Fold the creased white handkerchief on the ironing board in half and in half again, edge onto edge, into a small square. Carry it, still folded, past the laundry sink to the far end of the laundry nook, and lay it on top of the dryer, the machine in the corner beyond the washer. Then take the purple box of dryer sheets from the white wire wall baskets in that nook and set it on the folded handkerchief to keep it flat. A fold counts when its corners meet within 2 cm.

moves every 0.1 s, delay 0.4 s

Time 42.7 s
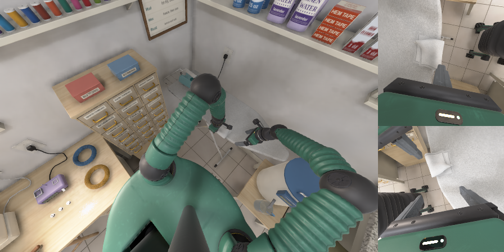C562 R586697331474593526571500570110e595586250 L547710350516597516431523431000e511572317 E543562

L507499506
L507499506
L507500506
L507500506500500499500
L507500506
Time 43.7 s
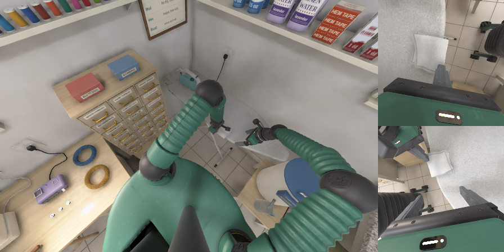C562 R585697330474593526571500570110e594586250 L550718354518597518431526432000e515580320 E543562

L499498499
hold
hold
L501499500
L503499501
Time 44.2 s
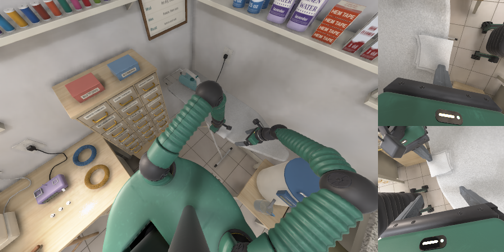C562 R585697330474593526571500570110e594586250 L552719356519597518431526432000e515582321 E543562

L504499502
L504499502501500500500
L504498501
L503498500
hold
hold
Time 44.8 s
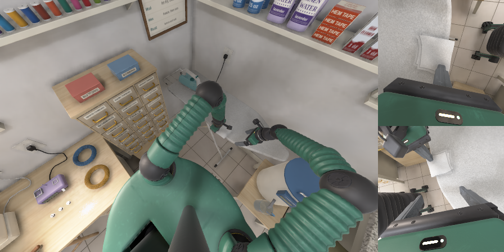C562 R585697330474593526571500570110e594586250 L553719357518597518431526432000e515583321 E543562

hold
L499491499
L499483497502500498500
L497480493504500495500
L495482489507500493500
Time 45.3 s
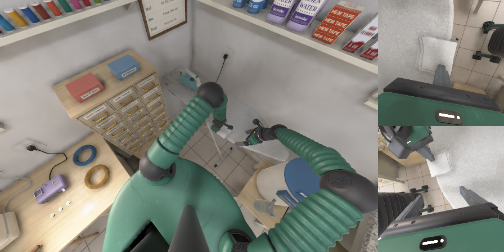C562 R585697330474593526571500570110e594586250 L554719358518597519431526432000e516583321 E543562

L494486486509500491500e507488481
L494490486510500489500e510494483
L492492486511500488500e512500485
L492493485511500488500e514505487
L492493485511500489500e513509491
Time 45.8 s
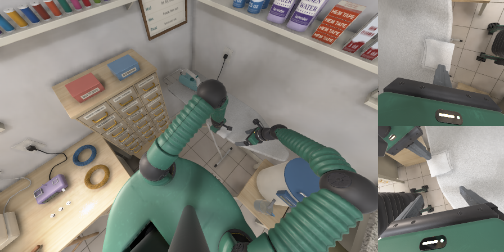C562 R585697330474593526571500570110e595586250 L553712355526593525434536435000e516576316 E543562

L493493487510500491500
L495495492506500495500
hold
hold
hold
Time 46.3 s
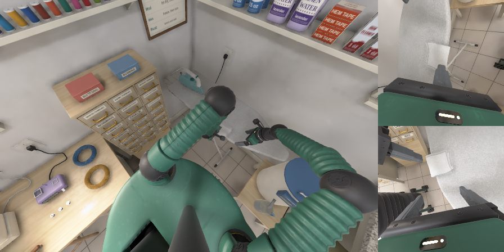C562 R585696331474593526571500570110e594585250 L549708348543580542444560444000e521576309 E543562

hold
L499504497504500495540
L498509495509500490540
L497512494512500488540
L498512494513500487540
L499512495513500486540
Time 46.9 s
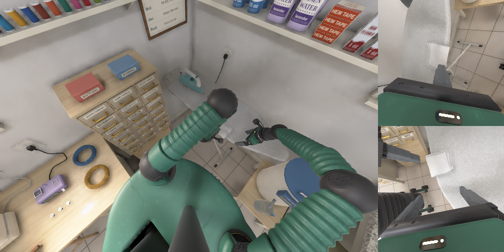C562 R585696331474593526571500570110e594585250 L549708347545577545445564446000e523577308 E543562

L501511497513500486540
L508510505512500487500
L515510513510500490500
L517508516507500493500
L516505514504500495500
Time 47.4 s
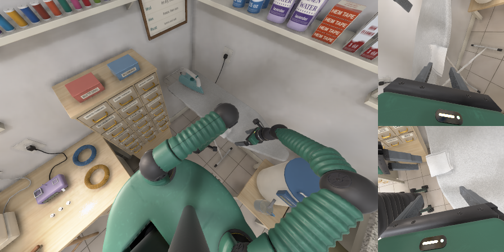C562 R585696331474593526571500570110e594585250 L548714344559556558460583460059e532601311 E543562

L512503511503500497500
L508501508502500498500
L503500504
hold
hold
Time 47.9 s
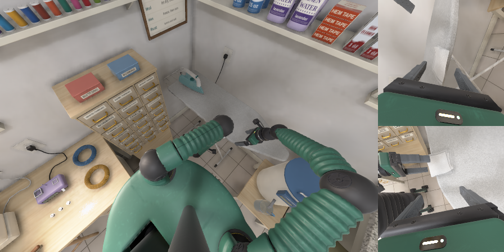C562 R585696330474593526571500570110e594585250 L555719350566537565474593474085e534620312 E543562

hold
L500498499500500500460
L500498499500500500460
L499499499500500500460
L499499499500500500460
